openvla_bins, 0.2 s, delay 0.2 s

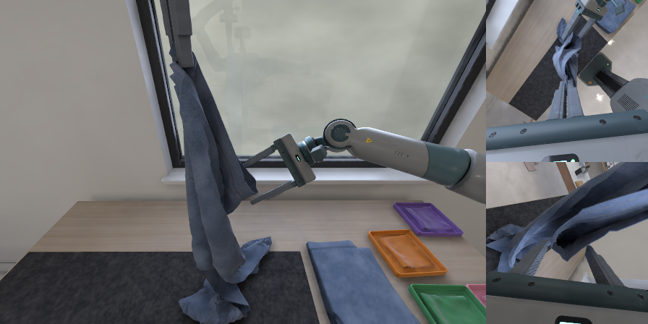R 12 62 548, -84 48 25, -47 -88 11, 84. L -99 -168 330, 0 85 53, 75 35 -56, 4. Base. Head 0 32. Camera 809, 0 -85 -53

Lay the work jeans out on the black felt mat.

128 128 128 128 128 128 100 128 128 128 128 128 128 0 128 128 128 128 128
